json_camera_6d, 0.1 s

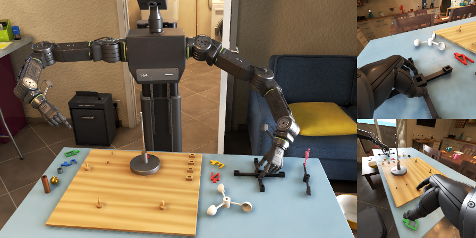R -456 13 1358, 49 59 64, 53 39 -76, 44, tips 13 1 104, 13 78 105, 6 36 62, -8 34 55, -18 33 49. L 310 200 1274, -51 74 44, 9 -46 88, 29, tips 14 -12 104, 13 -69 105, 5 -36 58, -8 -34 50, -18 -33 46. Base. Camera 797, -2 -88 -47
{"right": {"position": [-0.456, 0.013, 1.358], "rotation": [0.693, -0.710, 0.121, 0.528, 0.387, -0.756], "gripper": 0.044, "thumb": [0.013, 0.001, 0.104], "index": [0.013, 0.078, 0.105], "middle": [0.006, 0.036, 0.062], "ring": [-0.008, 0.034, 0.055], "little": [-0.018, 0.033, 0.049]}, "left": {"position": [0.310, 0.200, 1.274], "rotation": [-0.852, -0.494, -0.170, 0.091, -0.461, 0.883], "gripper": 0.029, "thumb": [0.014, -0.012, 0.104], "index": [0.013, -0.069, 0.105], "middle": [0.005, -0.036, 0.058], "ring": [-0.008, -0.034, 0.050], "little": [-0.018, -0.033, 0.046]}, "base": [0.000, 0.000, 0.000]}

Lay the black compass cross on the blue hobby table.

{"right": {"position": [-0.455, 0.013, 1.358], "rotation": [0.694, -0.710, 0.120, 0.529, 0.389, -0.755], "gripper": 0.044, "thumb": [0.013, 0.001, 0.104], "index": [0.013, 0.078, 0.105], "middle": [0.006, 0.037, 0.062], "ring": [-0.008, 0.034, 0.055], "little": [-0.018, 0.034, 0.049]}, "left": {"position": [0.310, 0.201, 1.275], "rotation": [-0.853, -0.494, -0.170, 0.092, -0.462, 0.882], "gripper": 0.034, "thumb": [0.011, -0.007, 0.104], "index": [0.012, -0.070, 0.105], "middle": [0.005, -0.037, 0.061], "ring": [-0.008, -0.033, 0.054], "little": [-0.017, -0.033, 0.048]}, "base": [0.000, 0.000, 0.000]}
